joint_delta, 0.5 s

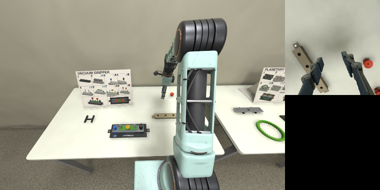R joints -1 33 -8 95 6 53 -87, 549 -44 129, 0 1 -100, 98 -22 -1, 53. Torso joints 398. Base. Camera 1 133 676, 70 -2 -71, -2 -100 0

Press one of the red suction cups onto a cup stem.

R578608507314500576428503
